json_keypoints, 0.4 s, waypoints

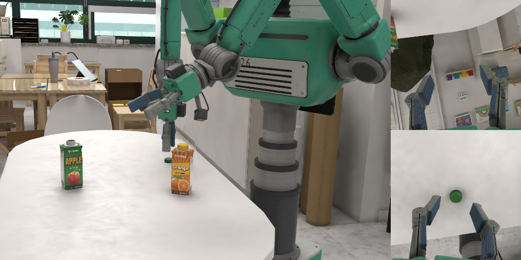R 326 -164 51, 0 0 -100, -82 -57 0, 52. L 619 58 221, 86 -25 -45, 28 96 0, 76. Base. Camera 1263 827 401, -71 -67 -22, -69 72 3
{"right": {"points": [326.2, -164.7, 170.8, 355.6, -143.7, 50.9, 296.8, -184.9, 50.7]}, "left": {"points": [515.7, 87.9, 274.5, 632.2, 103.6, 220.9, 605.3, 11.7, 221.2]}, "base": [0.0, 0.0, 0.000]}

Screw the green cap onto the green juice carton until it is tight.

{"right": {"points": [326.4, -165.9, 170.9, 355.9, -145.0, 51.0, 297.0, -186.2, 50.9]}, "left": {"points": [512.8, 72.3, 272.1, 629.8, 93.7, 221.6, 607.4, 0.5, 221.3]}, "base": [0.1, 0.2, 0.000]}
